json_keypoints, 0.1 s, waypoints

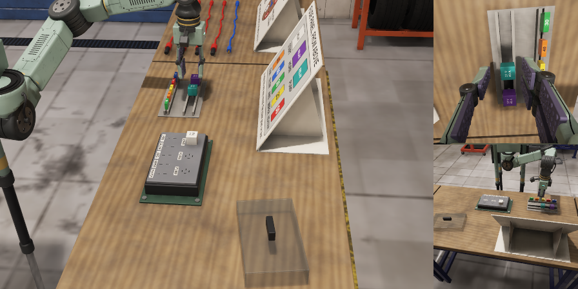R 696 247 992, 0 0 -100, -98 17 0, 42. Base. Camera 771 -1219 1757, 0 82 -58, 100 -1 -2
{"arm": {"points": [696.3, 247.3, 1111.8, 726.6, 241.3, 991.8, 665.5, 252.1, 991.9]}, "base": [0.0, 0.0, 0.000]}

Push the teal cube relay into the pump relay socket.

{"arm": {"points": [696.3, 269.5, 1093.9, 726.7, 265.9, 973.9, 665.2, 273.8, 974.0]}}
